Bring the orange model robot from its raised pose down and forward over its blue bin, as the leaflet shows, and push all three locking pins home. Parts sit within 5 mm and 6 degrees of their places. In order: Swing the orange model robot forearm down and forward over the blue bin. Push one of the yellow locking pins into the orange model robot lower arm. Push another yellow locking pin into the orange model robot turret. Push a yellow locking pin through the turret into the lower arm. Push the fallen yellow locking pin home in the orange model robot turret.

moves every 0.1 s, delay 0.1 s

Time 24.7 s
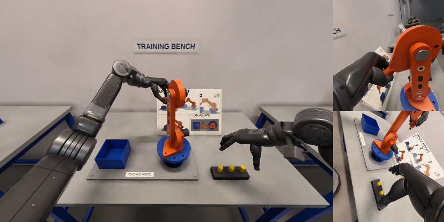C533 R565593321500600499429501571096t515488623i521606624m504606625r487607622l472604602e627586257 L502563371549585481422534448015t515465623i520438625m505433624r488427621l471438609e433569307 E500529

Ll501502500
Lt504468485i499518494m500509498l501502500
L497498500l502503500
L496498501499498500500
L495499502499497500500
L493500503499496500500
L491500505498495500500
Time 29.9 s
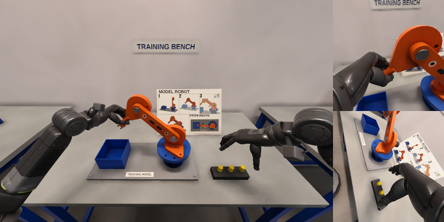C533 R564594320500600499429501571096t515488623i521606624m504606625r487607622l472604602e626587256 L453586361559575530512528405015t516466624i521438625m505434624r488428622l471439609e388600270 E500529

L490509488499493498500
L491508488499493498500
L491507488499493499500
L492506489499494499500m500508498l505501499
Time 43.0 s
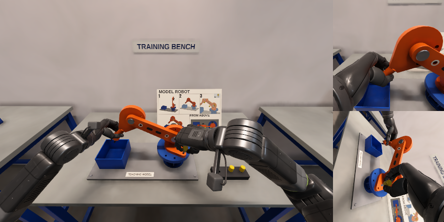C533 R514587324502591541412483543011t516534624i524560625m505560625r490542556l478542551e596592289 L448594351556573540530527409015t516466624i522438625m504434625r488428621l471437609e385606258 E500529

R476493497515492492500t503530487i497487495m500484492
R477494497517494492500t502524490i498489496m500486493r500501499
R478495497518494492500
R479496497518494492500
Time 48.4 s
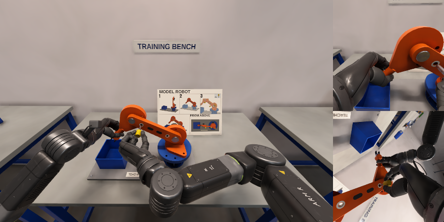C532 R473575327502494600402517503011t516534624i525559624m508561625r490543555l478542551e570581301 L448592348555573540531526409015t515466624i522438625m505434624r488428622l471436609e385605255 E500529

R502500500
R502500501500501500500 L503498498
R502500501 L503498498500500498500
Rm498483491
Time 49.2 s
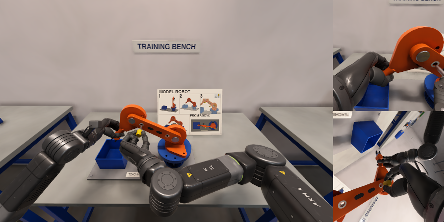C532 R473576327503494600402518504011t516534624i525559624m508561625r490543555l478542551e570582301 L448592348556572540532526409015t515466624i522438625m505434624r488428622l471436609e386606255 E500529

R502498502t503525491
R502498502
R501498502
R501499502
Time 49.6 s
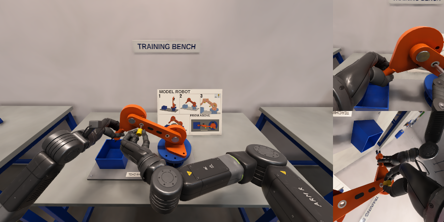C532 R473576329503494600402517504011t516534625i525560625m508561625r490543555l478542551e570581301 L448592348556572540532526409015t515466624i522438625m505434624r488428622l471436609e386606255 E500529

R501499503
R502500504
R502499504
R502499504
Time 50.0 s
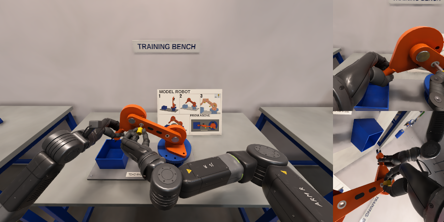C532 R473576330503494600402517504011t516534625i525560625m508561625r490543555l478542551e571581301 L448592348556572540532526409015t515466624i522438625m505434624r488428622l471436609e385606255 E500529

hold
hold
hold
R501499501
R501499503
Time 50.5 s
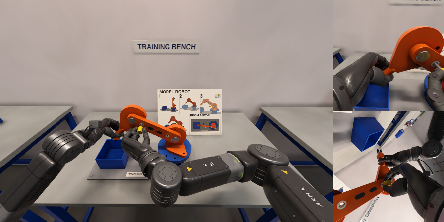C532 R473576331502494600402517504011t516534625i525560625m508561625r490543555l478542551e571581301 L448592348556572540532526409015t515466624i522438625m505434624r488428622l471436609e386606255 E500529

R502499504
R502499503
R502499503t504526489i497491497m497482490
R502499503t504530487i497489497m497480489
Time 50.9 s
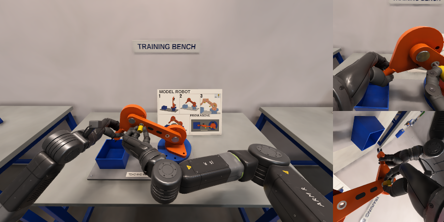C532 R473576333503494600402518504011t516534625i524560625m507561625r490543555l478542551e572581301 L448592348556572540532526409015t515466624i522438625m505434624r488428622l471436609e386606255 E500529

R502498503t504528488m498482490
R501498503t501524490i498490496m500485492
R501498504t501527488i498487495m500484491
R501498503t499523491i498489496m502486493
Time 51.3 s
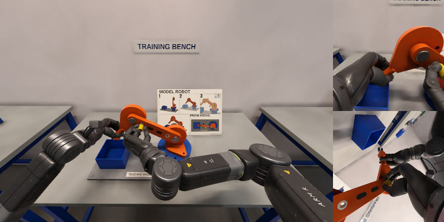C532 R474575335503494600402517504010t519535624i524561625m505559624r490543555l478542551e572580301 L448592348556572540532526409015t515466624i522438625m505434624r488428622l471436609e386606255 E500529

Rt498522491 Lt507467484i498519492m500508498l506500499
Rm500485492
Rt498526489i497488496m499483491
Rt498525490
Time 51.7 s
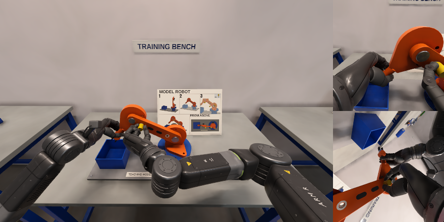C532 R474576335503494600402518504010t518535624i524560625m505560625r490543555l478542551e572580301 L449592348556572540532526409015t515466624i519438625m505434624r488428622l471435609e386606255 E500529

Rt498522491i498490496m501485492
R501498499t498522491 Ll506499500
R500498500m501485492
Rt498524490i497489496m499483491
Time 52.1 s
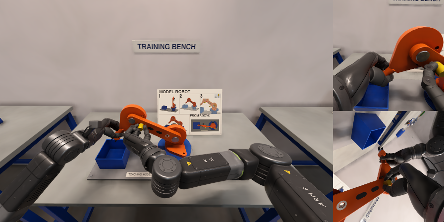C532 R473575336502494600402517504011t517535624i525560625m507561625r490543555l478542551e572580301 L449592348556572540532526409015t515466624i519438625m505434624r488428622l471435609e385606255 E500529

R501499501t498523491i497491497
R501499501m499484491
R501499502
hold
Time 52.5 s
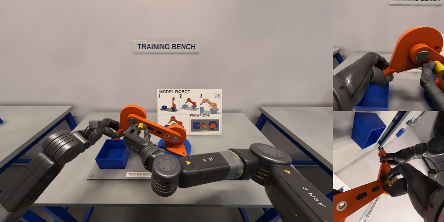C532 R473576336502494600402517504011t516534624i524560625m506560625r490543555l478542551e572580301 L448592348556572540532526409015t515466624i519438625m505434625r488428622l471435609e385606255 E500529

Rt500527489i498489496m500483491
R501499501500500500500t500530486i498487495m500481489
Rt501533484i497486494m499479488
Ri497487495
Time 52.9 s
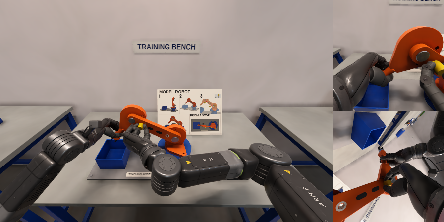C532 R474577340503494600402517504011t514534624i524558624m508561625r490543555l478542551e572581304 L449593351557572540531526409015t515466624i519438625m505434625r488428622l471435609e385607259 E500529

Rt504534484
R501498501
hold
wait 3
R502498499
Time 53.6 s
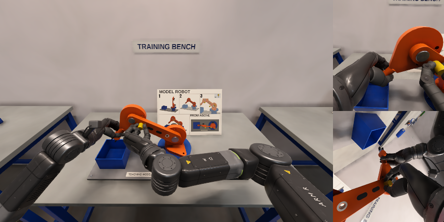C532 R474577340503494600402518504010t513535624i524558624m505561625r490543555l478542551e572581304 L449593351557572540531526409015t515466624i519438625m505434625r488428622l471435609e385607259 E500529

R502497498
Rt506533484
R501498497t505526489i498491497m500481490
Rt503523491i498492497m500483491 Li501519492l504500500
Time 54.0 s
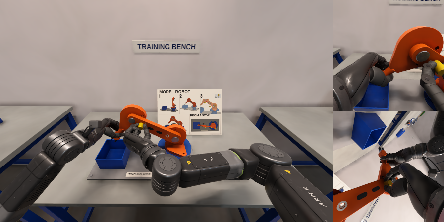C532 R473575336502494600402518503010t515535624i524559625m506561625r490543555l478542551e572580300 L448592348556572540532526409015t515466624i519438625m505434625r488428622l471435609e385606255 E500529

R501499497
hold
Ll503501500
hold
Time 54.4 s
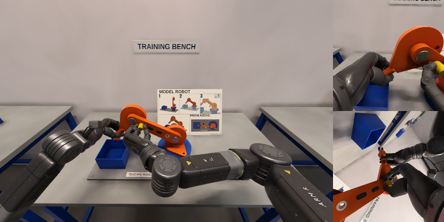C532 R473575336502494600402518503011t515534624i524559625m507561625r490543555l478542551e572580300 L448592348556572540532526409014t516466624i522439625m505434625r488428622l472435609e385606255 E500529

hold
R501499500 Ll503503499
R501499502
R501498503
R501498503
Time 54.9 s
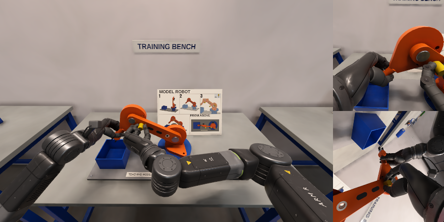C532 R473576336502494600402518503011t515534624i524559625m507561625r490543555l478542551e572580300 L448592348556572540532526409014t515466624i522439625m505435624r488428621l472435609e385606255 E500529

R501498504t504528488i498490496m498481490e501495502
R501498505t504531486i497489496m498480489
Rt505534484i497487495m497478488
R501499506
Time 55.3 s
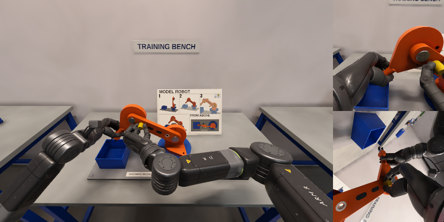C532 R474576340503494600402518504010t515534624i524559624m503558624r490543555l478542551e573580304 L449593351557572540531526409014t516466624i522438625m505434625r488428622l472435609e385607259 E500529

Rt504534484m503484491
hold
hold
Rt502533484i497486494m504489493
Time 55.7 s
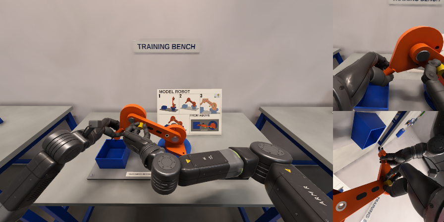C532 R473576340503494600402517504007t517535624i524559625m501554622r490543555l478542551e572580304 L449593352557572540531526409014t515465624i522438625m505434625r488427622l472435609e385607259 E500529

hold
R501499504
R502500502
R502501500t500533484i495485494m502487493 Lt508468485m499508497r500506498
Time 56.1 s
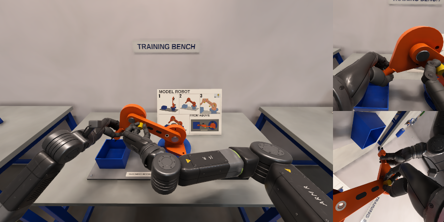C532 R473576340503494600402517504008t518535624i526559624m503556623r490543555l478542551e572580304 L449593352557572540531526409014t516465624i522438625m505434625r488427622l472435609e385607259 E500529

R501501499
R501501497
R501501496t499532485i496482493m502486492
R501501496
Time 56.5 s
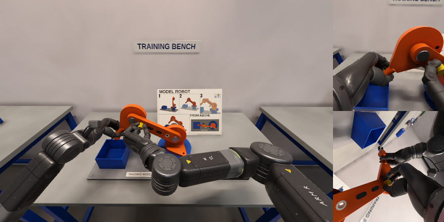C532 R473575336503494600402517504008t518536624i524561625m503556623r490543555l478542551e572579301 L448592348557572540532526409014t516466624i522439625m505434624r488428621l472435609e385606255 E500529

R501501496
R501501496
Lt507468484r500505499l502501500
Rt498531485i497481492
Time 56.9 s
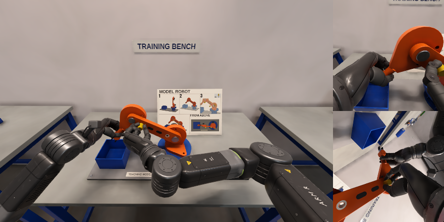C532 R474575335503494600402517504008t517536624i524561625m503556623r490543555l478542551e572579301 L448592348556572540532526409014t516466624i522439625m505435624r488428621l472435609e385606255 E500529

hold
hold
R500500499 Ll503502500
R501500500
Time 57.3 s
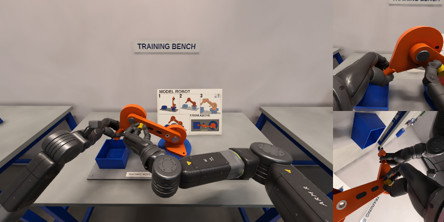C532 R474575335503494600402517504008t516536624i526560625m503557623r490543555l478542551e572579301 L448592348556572540532526409014t516466624i522439625m505435624r487428621l471435609e385606255 E500529

R501500502
R501499503
Rt498531485m502484491
hold
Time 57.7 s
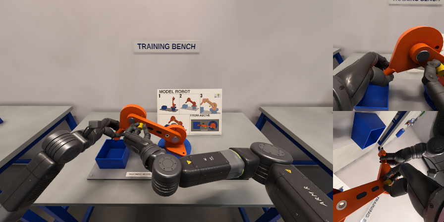C532 R474576340503494600402517504008t515536624i526560625m503557623r490543555l478542551e573580304 L449593351557572540531526409014t516466624i522439625m505434624r487428621l471435609e385607259 E500529

hold
R500498500t502531485i495482492m504484491
hold
Rt501516494i497491497m502490495
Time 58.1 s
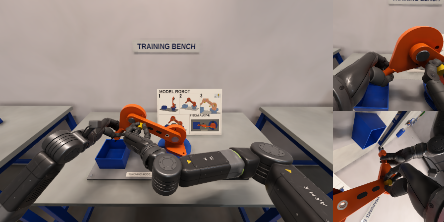C532 R473575336502494600402517503008t513536624i526559625m504558624r490543555l478542551e572579301 L448592348556572540532526409014t516466624i522439625m505434624r487428621l471435609e385606255 E500529

Rt499501500i499499500m495496498
Rt500501500i500501500m495498499
Rt501500500m498501500
Rt501500499i501502500m499502500
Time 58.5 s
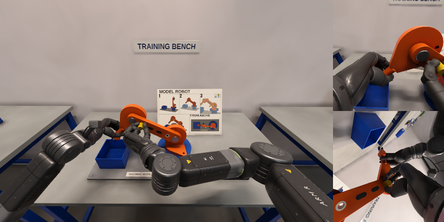C532 R474576340503494600402517504011t511533624i525560625m501557623r490543555l478542551e573580304 L449593351557572540531526409014t516466624i522439625m505434624r487428621l471435609e385607259 E500529

Rt501499499i500503500m498503500r500500501
Rt503491499i501511500m500511501r500499502l500499501
Rt504483500i499519501m502517502r500498506l500498505
Ri499522501m504515502r500499504l500499504
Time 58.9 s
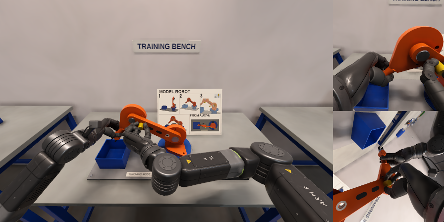C532 R473575336502494600402518503022t513528624i525565624m500565624r490542557l478541551e572579301 L448592348556572540532526409014t516466624i522439625m505434624r487428621l471435609e385606255 E500529

Rt501492500i497519500r500498506l501499506
Rt500499500i498507500m502508501r500499505
Ri500495500m502508501l501499504
Ri501491501m503509502
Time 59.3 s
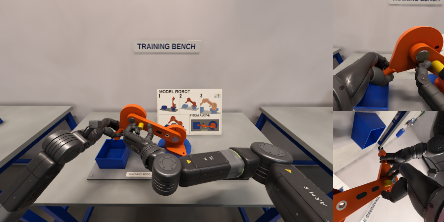C532 R473575336502494600402518503047t515517624i523585625m504572624r490540564l479539558e572579301 L448592348556572540532526409014t516466624i522439625m505434624r487428621l471435609e385606255 E500529

Rm503509502r500500501
Rm503505501
hold
R501499500m501503502
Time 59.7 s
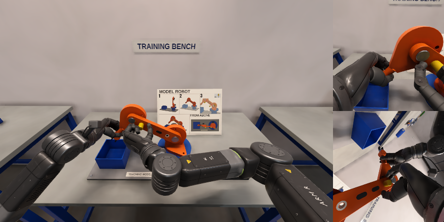C532 R473575336502494600402517503046t515517624i524576626m508579625r490540566l479539559e572579301 L448592348556572540532526409014t516466624i522439625m505434624r487428621l471435609e385606255 E500529

Rm500502502
R501500497m500501502
R501500494m499501501 Lt506468484i498519492r501505499l503503499
R501500490
R501499485m499498499
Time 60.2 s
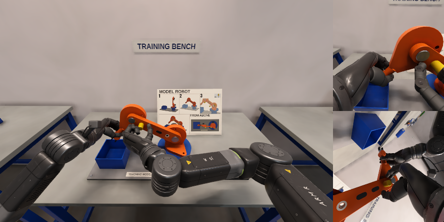C532 R473575335502494600402518503046t515517624i524576626m508579627r490540566l479539559e572580301 L448592348556572540532526409014t516466624i522439625m505434624r488428621l471435609e385606255 E500529

R501499482
R501498481m499498499
R501498481
R500499483
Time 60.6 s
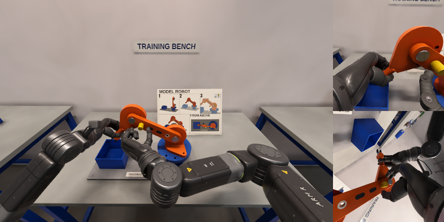C532 R473575329502494600402518503045t515517624i524576626m507577625r490540566l479539559e570581301 L448592347557572540532526409014t516466624i522439625m504434624r488428621l471435609e385606255 E500529

R500499489
hold
R501499498
hold
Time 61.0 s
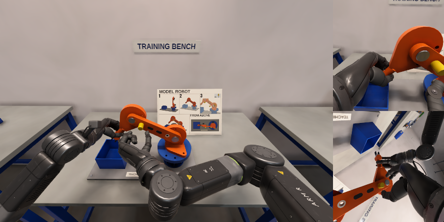C532 R473575325502494600402518503045t515517624i524576626m506577625r490540566l479539559e569582301 L448592348557572540532526409014t516466624i522439625m504435624r488428621l471435609e385606255 E500529

hold
R506500497496501502500
R511501496491502505500e504501498
R515501495488503506500
R515500496488504506500
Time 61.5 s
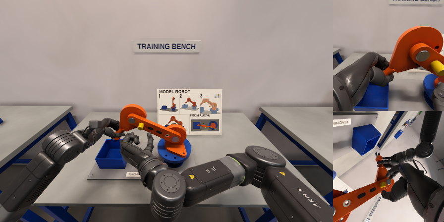C532 R476576324505504600401513504045t515517624i524576626m506577625r490540566l479539559e571583300 L449592348557572540532526409014t516466624i522439625m504435624r488428621l471435609e385606255 E500529

R514501496488504506500
R515501497488504506500
R516500497487504507500
R516500497487504507500
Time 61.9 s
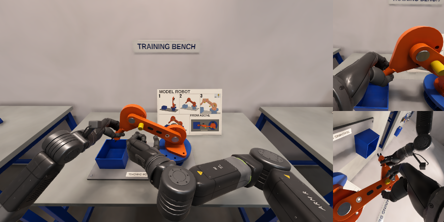C532 R482578323509522597400506508045t515517624i524576626m506577625r490540566l479539559e573585299 L448592348557572540532526409014t516466624i522439625m504435624r488428621l471435609e385606255 E500529

R516501496487504507500
R516502496486504507500
R517501496486504507500
R517501496486504507500
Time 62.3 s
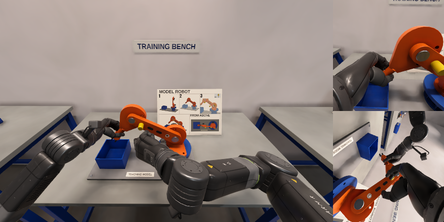C532 R489580326511541591401498513045t515517624i524576626m506577625r490540566l479539559e577588300 L449593351557572540531526409014t516466624i522439625m504435624r488428621l471435609e385607259 E500529

R518502497485504507500
R519502497484504508500
R520501497484505508500
R520501497484505508500e516501493
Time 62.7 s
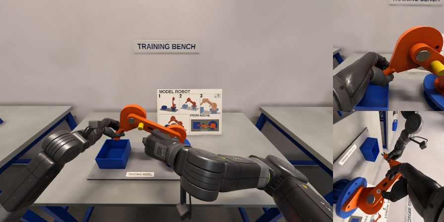C532 R496582324511560579402491520045t515517624i524576626m506577625r490540566l479539559e582590297 L449593351557572540531526409014t516466624i522439625m504435624r488428621l471435609e385607259 E500529

R521502498484505508500e518501492
R521503498483505508500
R521503498483505509500
R521502499483505509500
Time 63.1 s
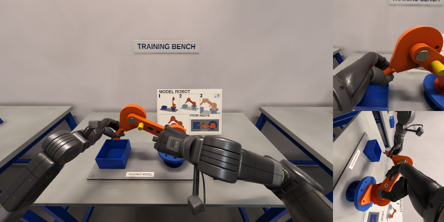C532 R503584323508578563405486529045t515517624i524576626m506577625r490540566l479539559e589591294 L449593351557572540531526409014t516466624i522439625m504435624r488428621l471435609e385607259 E500529

R522503498483505509500
R523505498483505508500
R528508499485506506500
R534511500488507505500
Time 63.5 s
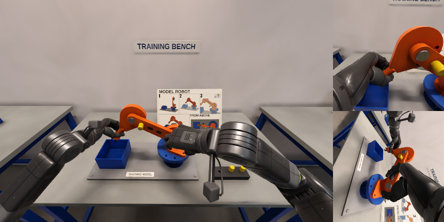C532 R512586319502590543409483539045t515517624i524576626m506577625r490540566l479539559e597592285 L448592348557572540532526409014t516466624i522439625m504435624r488428621l471435609e385606255 E500529

R539513502490508503500
R541514504491508502500
R542514506492508502500
R542514507492509502500
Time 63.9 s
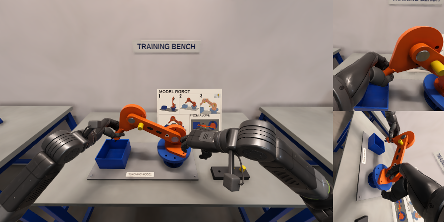C532 R528593324502595531415485551045t515517624i524576626m506577625r490540566l479539559e610594276 L449593351557572540531526409014t516466624i522439625m504435624r488428621l471435609e385607259 E500529

R542514507492509502500
R540514507492508501500
R539515506492507501500 Ll504502500
R538515505493507501500
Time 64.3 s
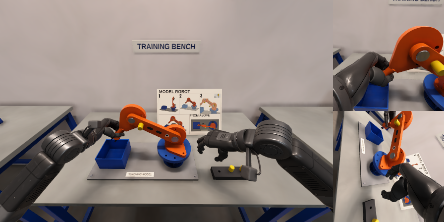C532 R544599326503598520422490561045t515517624i524576626m506577625r490540566l479539559e619592264 L449593351557572540531526409014t516466624i522439625m504435624r488428621l471435609e385607259 E500529

R537514505493507501500
R536513505493507501500
R534511506493507502500
R532510505494507502500
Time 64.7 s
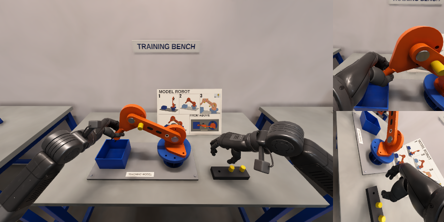C533 R559605329502600510428495569045t515517624i524576626m506577625r490540566l479539559e626589256 L449593351556572540532526409014t516466624i522439625m504434624r488428621l471435610e386607259 E500529

R531510505494507501500
R530511504494506501500
R527513504495505501500
R522516503496505501500
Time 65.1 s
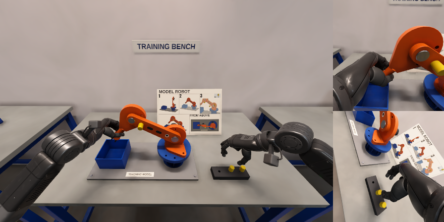C533 R571610330500600502434499575045t515517624i524576626m506577625r490540566l479539559e629586250 L449593351556572540532526409014t516466624i522439625m504434624r488428621l471435610e386607259 E500529

R514521501
R505523499499501500500
R501517498
hold
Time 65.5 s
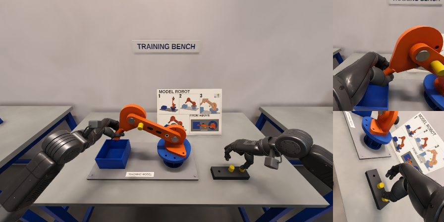C533 R574618331500600499436501577045t515517624i524576626m506577625r490540566l479539559e629587248 L449593351556572540532526409014t516466624i522439625m504434624r488428621l471435610e386607259 E500529

hold
Lm500508497l505503499
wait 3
R499499500
hold
R499499500
